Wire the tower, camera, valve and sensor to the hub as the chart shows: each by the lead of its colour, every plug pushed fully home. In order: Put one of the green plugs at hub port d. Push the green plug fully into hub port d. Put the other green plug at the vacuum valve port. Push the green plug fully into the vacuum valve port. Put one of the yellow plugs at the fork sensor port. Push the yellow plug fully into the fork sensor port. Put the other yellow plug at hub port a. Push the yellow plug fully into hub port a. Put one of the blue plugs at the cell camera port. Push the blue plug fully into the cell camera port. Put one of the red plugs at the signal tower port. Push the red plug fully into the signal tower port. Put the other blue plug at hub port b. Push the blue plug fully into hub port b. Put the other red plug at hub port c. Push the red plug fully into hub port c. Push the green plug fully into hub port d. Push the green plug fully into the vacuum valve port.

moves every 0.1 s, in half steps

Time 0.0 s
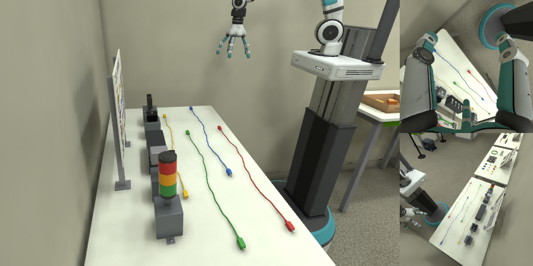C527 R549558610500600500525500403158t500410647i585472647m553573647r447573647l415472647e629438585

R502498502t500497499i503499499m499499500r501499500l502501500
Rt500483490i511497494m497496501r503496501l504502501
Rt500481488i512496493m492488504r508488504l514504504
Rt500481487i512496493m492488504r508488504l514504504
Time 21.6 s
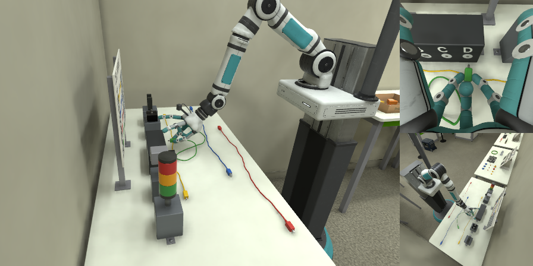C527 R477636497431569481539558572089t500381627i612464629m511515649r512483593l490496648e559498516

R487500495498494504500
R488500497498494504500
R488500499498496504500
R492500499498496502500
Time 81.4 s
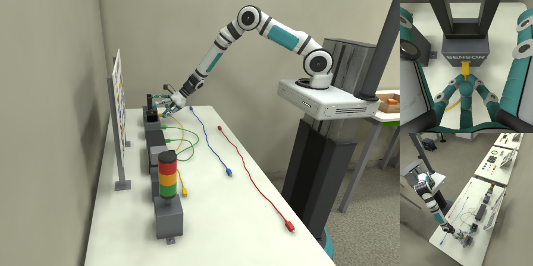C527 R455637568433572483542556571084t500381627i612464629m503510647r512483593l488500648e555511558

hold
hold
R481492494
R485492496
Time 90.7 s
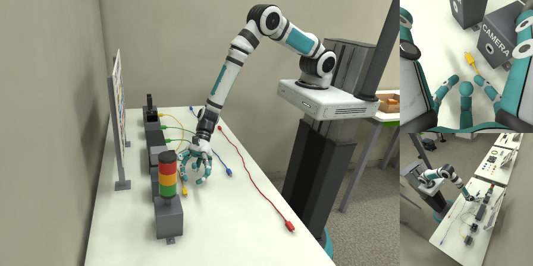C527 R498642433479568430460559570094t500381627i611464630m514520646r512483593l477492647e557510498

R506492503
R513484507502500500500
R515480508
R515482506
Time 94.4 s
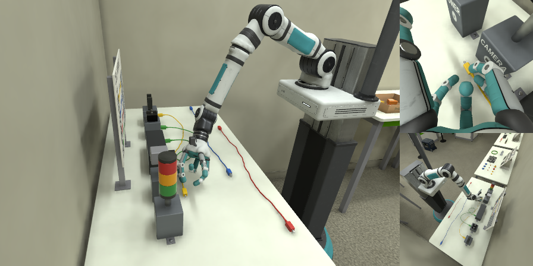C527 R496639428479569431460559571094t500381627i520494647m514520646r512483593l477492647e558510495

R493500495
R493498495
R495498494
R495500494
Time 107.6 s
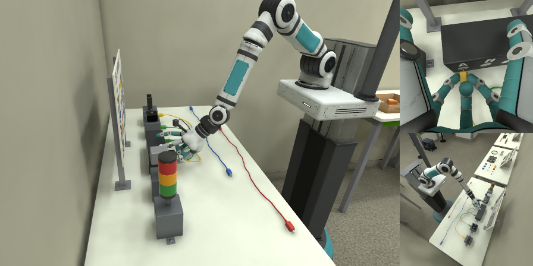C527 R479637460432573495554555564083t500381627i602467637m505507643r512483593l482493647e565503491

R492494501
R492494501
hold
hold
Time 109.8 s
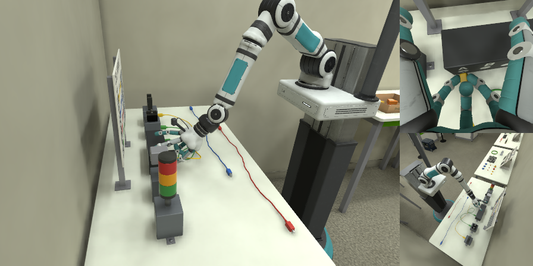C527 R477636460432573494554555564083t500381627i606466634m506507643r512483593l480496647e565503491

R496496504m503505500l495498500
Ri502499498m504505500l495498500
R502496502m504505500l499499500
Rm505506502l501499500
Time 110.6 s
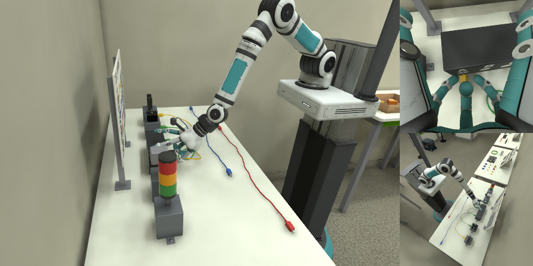C527 R477636460432573495554555564093t500381627i611464630m515519646r512483593l477493647e565503491

Rl501500499
hold
R502498504
R511500505500496502500
R519500506500490502500
R527502507498486502500
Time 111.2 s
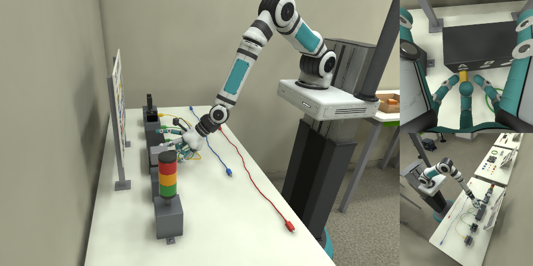C527 R479636461431572491550555567093t500381627i611464630m514519646r512483593l477493646e565502492

R529504507498484504500
R527504505498484504500
R523502503498486502500
R515500504498492500500
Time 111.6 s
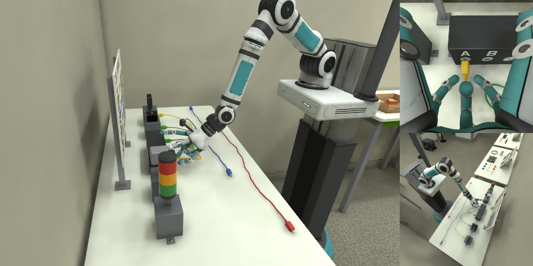C527 R484637461431571484541557571093t500381627i611464630m514519646r512483593l477493646e566500493

hold
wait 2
Rm496495500l506502500
hold
hold
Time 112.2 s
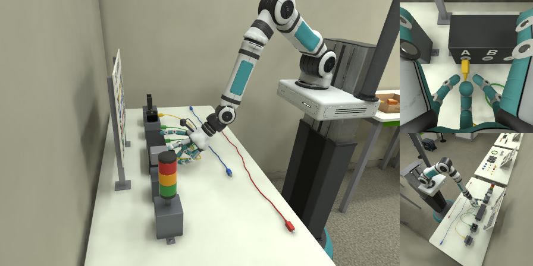C527 R485637461431571483541557571091t500381627i611464630m512517647r512483593l480494647e566500493

Rm496495500l506502500
Rm496495500l506502500
Rl506502500
Rm497495500l506502500
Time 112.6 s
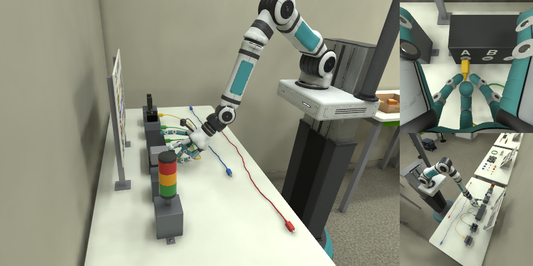C527 R484637461431571483541557571087t500381627i611464630m508511647r512483593l487496647e566500493

Rm497495499l506502499
Rm496494499l506502499
Rm497496498l507501498
Rm494493497l508502498
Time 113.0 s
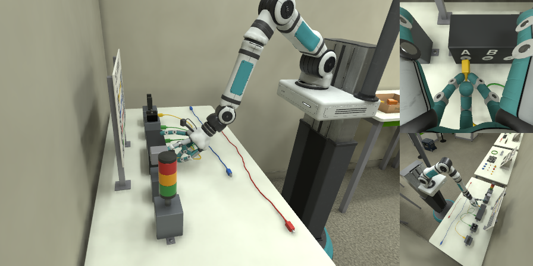C527 R485637461432571483541557571084t500381627i611464630m506508647r512483593l490497648e566500493

Rm493492495l510502496
Rm492491494l512503493
R498498500m491491493l510503494
R496498498m490492493
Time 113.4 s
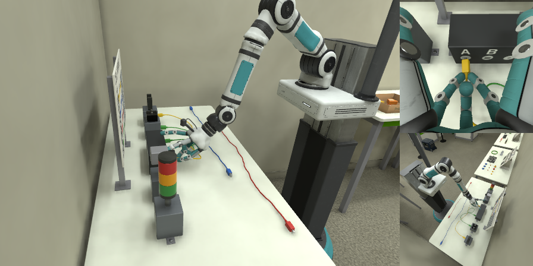C527 R485637461432571483541557571084t500381627i611464630m507507648r512483593l491497648e566500493

R494496499m489492493
R492496499
R492496499
R492496499
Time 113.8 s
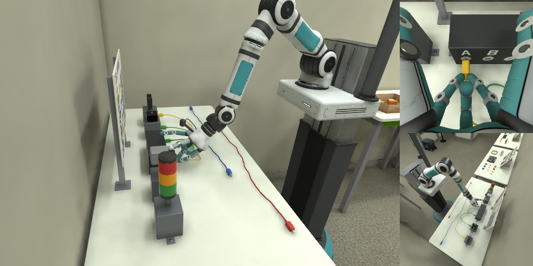C527 R484637461432571483542557571084t500381627i611464630m504509648r512483593l490498648e565501493

R490494499
R490494499
R488494499
R488494497
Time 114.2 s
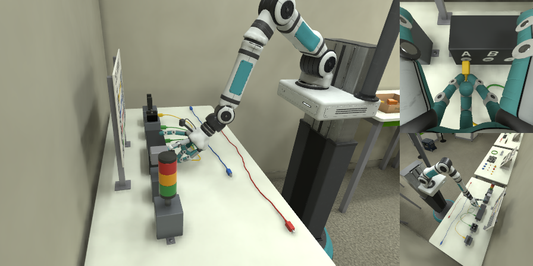C527 R484637461432571483542556571084t500381627i611464630m503510648r512483593l489499648e565501493

R486494498m502492497l507498496
R486494498m504490496l509496496
R486494498m504489496l512494495
R488496499m502487494l515495493
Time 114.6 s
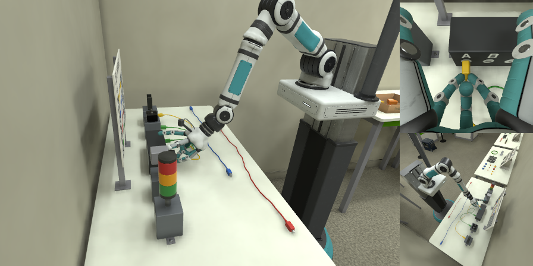C527 R483637460432572483542556571084t500381627i611464630m506509648r512483593l490497647e565501493

R486494498m500485493l515496493
R484492498m499485492l514497492
R479490496
hold
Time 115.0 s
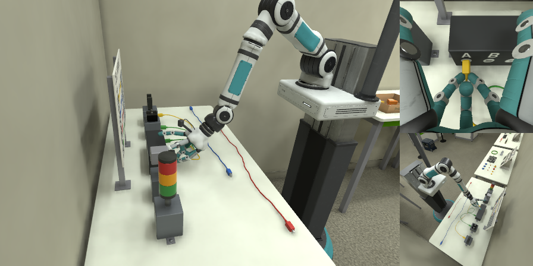C527 R483637460433572483542556571084t500381627i611464630m507508647r512483593l491496647e565501493

R479488496m496496498l504502498
Rm493493496l506504497
Rm493492495l509504496
Rm496487493l512499495
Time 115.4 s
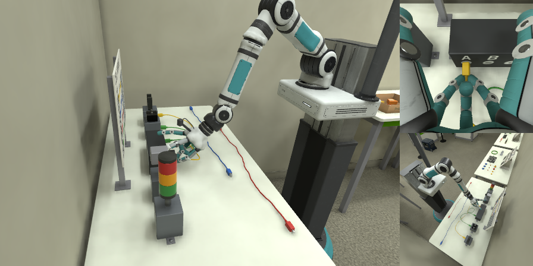C527 R482636460432572483542556571086t500381627i611464630m503512648r512483593l488501648e565501494

Rm500484493l515495493
R488498499
R492496499
R492494501
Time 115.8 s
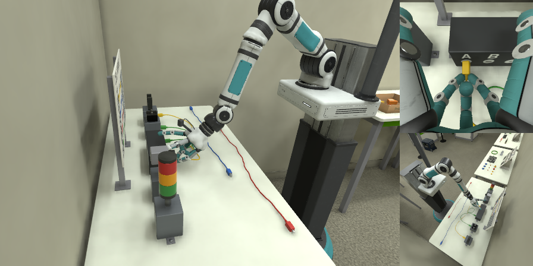C527 R483637460432572483542556571084t500381627i611464630m505509648r512483593l490498647e565501493

R494494501
R496494500
R498494500
R500494502
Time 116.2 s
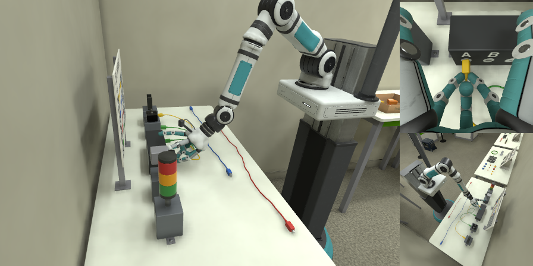C527 R483637461432571483542556571084t500381627i611464630m507507647r512483593l492495647e565501493

R502492502
R504492504m494497496l504505497
R506494503m490497495l506509496
Rm488497494l508512494
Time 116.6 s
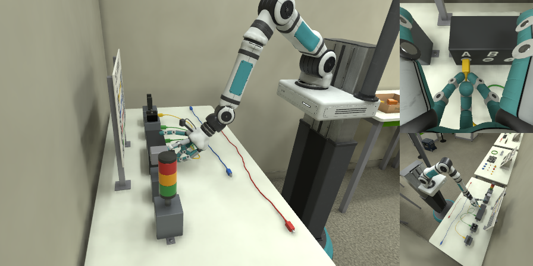C527 R484637461431571483541557571083t500381627i611464630m506507647r512483593l491496647e565500493

Rm486494492l509512493
Rm487494492l509512492
Rm488493492
Rm504505501l494498501
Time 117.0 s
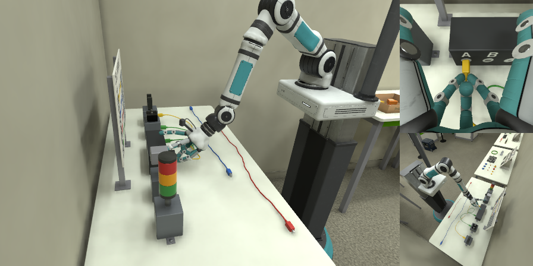C527 R484637461431570483541557571084t500381627i611464630m504509647r512483593l490498647e565500493

hold
Rm505504501l495496501
Rm505504500l495496500
Rm504504500l495497500
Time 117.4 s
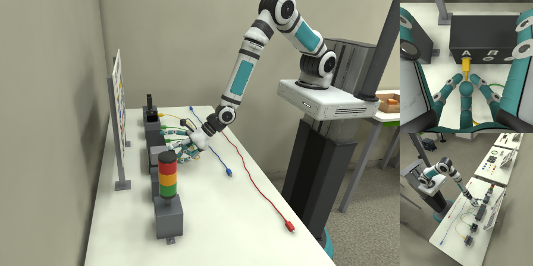C527 R484637461431571483541557571088t500381627i611464630m509514647r512483593l484495648e566500493

Rm504505500l494498500
Rm504505500l494499500
Rl494499500
Rl497499499
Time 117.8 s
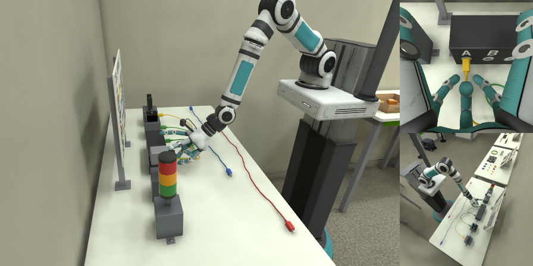C527 R484637461431571483541557571093t500381627i611464630m513519647r512483593l478493648e566500493

hold
hold
R504476504498500502500
R509452505498498504500
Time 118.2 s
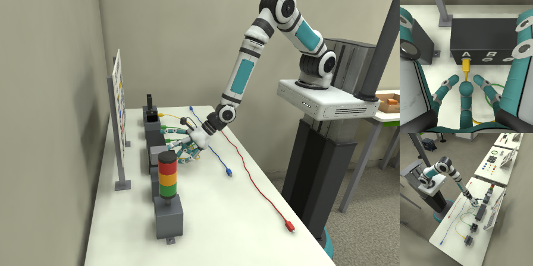C527 R485634461431570483541558571093t500381627i611464630m514519647r512483593l477492647e566499494

R515442506502494502500
R519448506508490497500
R519462504515484494500
R518478502519480492500
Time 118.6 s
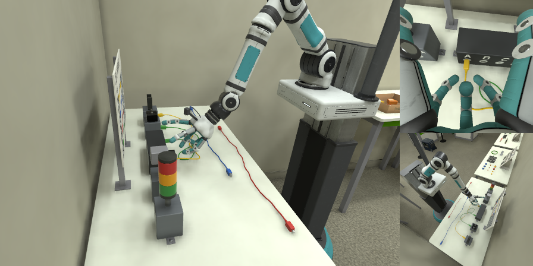C527 R488625461434573482535551579093t500381627i611464630m514519647r512483593l477492647e572490497

R518488502521476490500
R521490504521474488500
R525492505519474488500
R527492503515474488500
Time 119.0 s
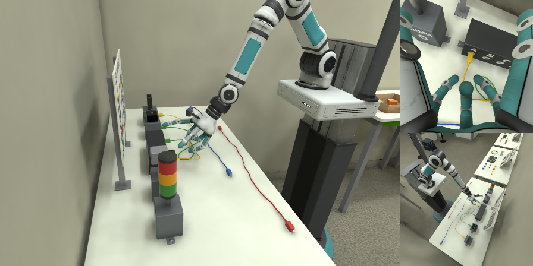C527 R493623462444581482522536591093t500381627i611464630m514519647r512483593l477492647e575486499

R531494504515472486500
R531492504513472486500
R531494504511470487500
R533496504509470487500
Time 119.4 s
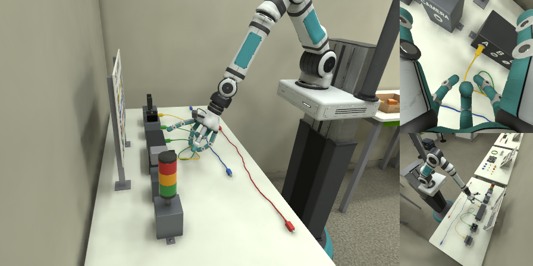C527 R500622462456587478504526596093t500381627i611464630m514519647r512483593l477492647e578483502

R532496502507468489500
R532496502505468489500
R532496502501468488500
R532496502499468488500
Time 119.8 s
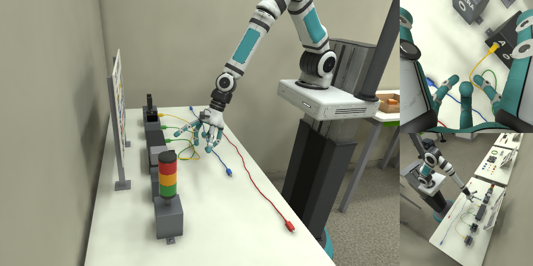C527 R507622461470591472484524596093t500381627i611464630m514519647r512483593l477492647e579481504

R532498502497466490500
R531498504495466491500
R529498505493468493500
R529498503491468493500
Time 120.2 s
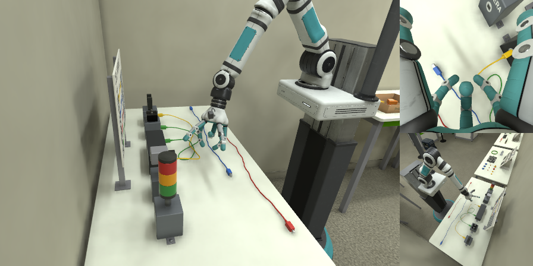C527 R514622461483591463462529588093t500381627i611464630m514519647r512483593l477492647e578481507

R529500503489468493500
R525502505487468495500
R525506505483470496500
R527510505481470496500
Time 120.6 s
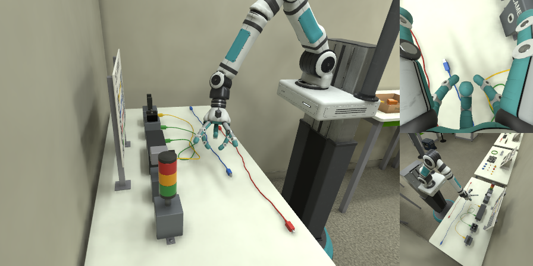C527 R520623461496587451445539574093t500381627i611464630m514519647r512483593l477492647e575482510

R527514505482472498500
R527518503480474498500
R529522503478476499500
R529526503476476499500
